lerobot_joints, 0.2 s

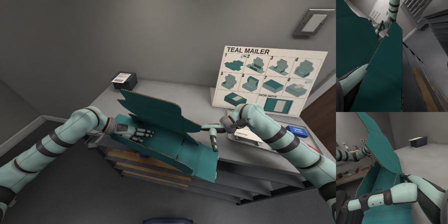R joints 44 56 -24 112 136 -86 48, 405 -113 884, -69 47 -55, 65 73 -19, 81, tips 68 -22 80, 19 122 79, 3 130 84. L joints 42 55 -25 114 111 -79 -13, 468 146 821, 5 -15 -99, -15 98 -15, 24, tips 46 -88 62, 22 -121 81, 5 -127 87. Torso joints 154. Base. Head 0 31. Camera 208 0 1267, 70 0 -71, 0 -100 0
{"right_j1.pos": 43.9, "right_j2.pos": 55.6, "right_j3.pos": -24.4, "right_j4.pos": 111.8, "right_j5.pos": 135.9, "right_j6.pos": -86.1, "right_j7.pos": 47.7, "right_grip.pos": 100, "right_thumb_x.pos": 67.5, "right_thumb_y.pos": -22.2, "right_thumb_z.pos": 80.3, "right_index_x.pos": 19.1, "right_index_y.pos": 122.3, "right_index_z.pos": 79.2, "right_middle_x.pos": 2.6, "right_middle_y.pos": 129.8, "right_middle_z.pos": 84.2, "left_j1.pos": 42.0, "left_j2.pos": 55.3, "left_j3.pos": -24.5, "left_j4.pos": 114.0, "left_j5.pos": 111.0, "left_j6.pos": -79.2, "left_j7.pos": -13.0, "left_grip.pos": 30, "left_thumb_x.pos": 46.4, "left_thumb_y.pos": -87.6, "left_thumb_z.pos": 62.2, "left_index_x.pos": 22.3, "left_index_y.pos": -120.9, "left_index_z.pos": 81.1, "left_middle_x.pos": 5.2, "left_middle_y.pos": -127.4, "left_middle_z.pos": 87.1, "t1.pos": 154.1, "forward.pos": 0.0, "left.pos": 0.0, "turn_left.pos": 0.0, "pan.pos": -0.1, "tilt.pos": 31.4}

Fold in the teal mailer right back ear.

{"right_j1.pos": 45.2, "right_j2.pos": 55.0, "right_j3.pos": -25.4, "right_j4.pos": 110.3, "right_j5.pos": 137.3, "right_j6.pos": -87.6, "right_j7.pos": 47.1, "right_grip.pos": 100, "right_thumb_x.pos": 67.4, "right_thumb_y.pos": -22.6, "right_thumb_z.pos": 80.3, "right_index_x.pos": 21.1, "right_index_y.pos": 121.0, "right_index_z.pos": 80.5, "right_middle_x.pos": 5.3, "right_middle_y.pos": 128.2, "right_middle_z.pos": 86.1, "left_j1.pos": 43.8, "left_j2.pos": 55.2, "left_j3.pos": -26.9, "left_j4.pos": 113.4, "left_j5.pos": 109.2, "left_j6.pos": -80.5, "left_j7.pos": -9.8, "left_grip.pos": 11, "left_thumb_x.pos": 46.5, "left_thumb_y.pos": -87.8, "left_thumb_z.pos": 62.4, "left_index_x.pos": 22.2, "left_index_y.pos": -120.8, "left_index_z.pos": 81.3, "left_middle_x.pos": -6.9, "left_middle_y.pos": -115.4, "left_middle_z.pos": 97.1, "t1.pos": 153.5, "forward.pos": -0.2, "left.pos": 0.0, "turn_left.pos": 0.0, "pan.pos": -0.2, "tilt.pos": 31.4}
